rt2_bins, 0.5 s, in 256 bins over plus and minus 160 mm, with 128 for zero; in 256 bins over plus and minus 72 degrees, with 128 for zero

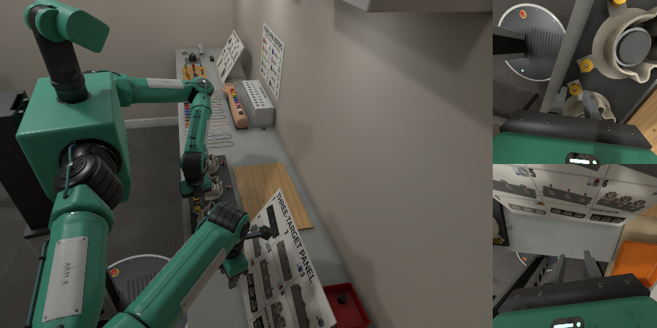R 339 -425 198, 0 0 -100, 15 -99 0, 36. L 343 -4 39, 0 0 -100, 100 6 0, 32. Base. Camera 215 -825 900, 29 73 -62, 94 -34 3

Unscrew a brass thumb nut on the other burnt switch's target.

0 128 128 128 128 128 128 171 127 128 112 128 128 128 181 128 128 128
